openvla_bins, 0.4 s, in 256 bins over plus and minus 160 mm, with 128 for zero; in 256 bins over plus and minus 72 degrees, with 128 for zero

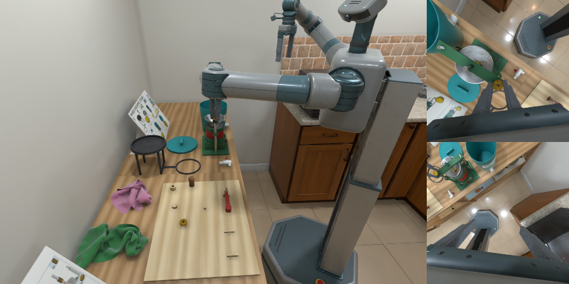R 395 -477 1304, 1 86 51, 63 -40 66, 128. L 10 -133 1272, 1 86 50, 70 35 -62, 29. Base. Camera 771, -1 -86 -51

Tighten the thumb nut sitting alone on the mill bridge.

128 128 128 128 128 128 255 128 128 129 130 199 170 0 128 128 128
